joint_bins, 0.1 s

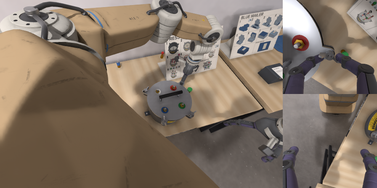R joints 93 5 -97 81 -84 3 76, 398 -94 287, 0 0 -100, 0 100 0, 126, tips 0 -74 146, 0 74 147. L joints 79 13 -103 39 -72 4 -38, 493 261 173, 0 0 -100, 92 40 0, 24, tips 0 20 146, 0 -20 147. Torso joints 670. Base. Head 55 60. Camera 56 56 743, 28 41 -87, 82 -57 0

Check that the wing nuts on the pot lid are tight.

128 128 128 128 128 128 128 255 128 128 128 128 128 128 128 128 128 127 128 129 126 18 128 125 127 128 132 126 128 128 128 128 128 128
